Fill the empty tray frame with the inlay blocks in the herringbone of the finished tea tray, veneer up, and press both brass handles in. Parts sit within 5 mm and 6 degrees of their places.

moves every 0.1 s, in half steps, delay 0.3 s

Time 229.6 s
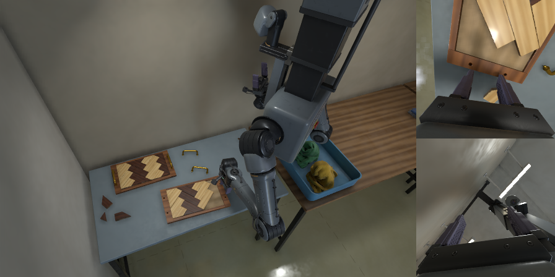C549 R571684531479402499449512415094e661751486 L536816439500600500462500592052e568747355

L530502539500536500500
L533508535500530498500
L530514529500524498500
L518518517
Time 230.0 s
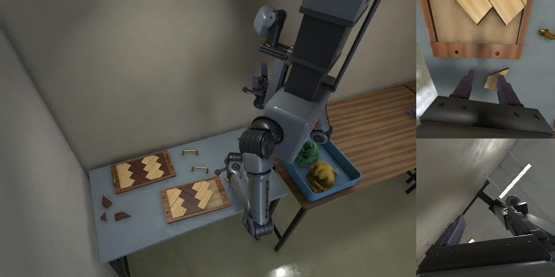C549 R571684531479402499449512415094e661751486 L543816447500600500489500599052e559751360

L503518505
L498514500
L500510500
L500504500
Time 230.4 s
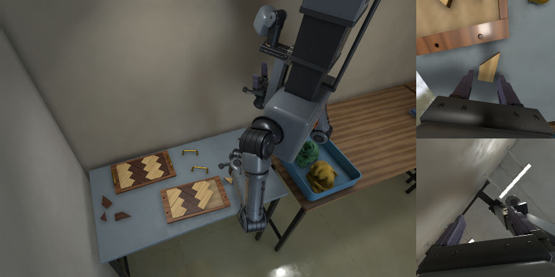C549 R571684531479402498449512415094e661751486 L549819454500600500507500600052e554754365

hold
hold
L500500500500502500500
hold
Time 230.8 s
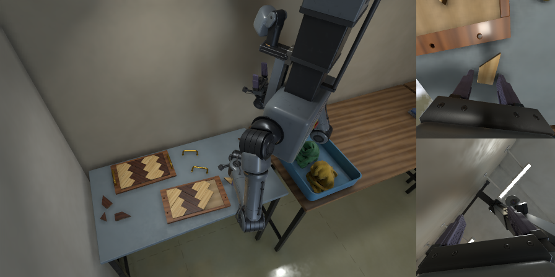C549 R571684531479402498449512415094e661751486 L549821454500600500506500600052e553754365

hold
hold
L500502500
L500506502
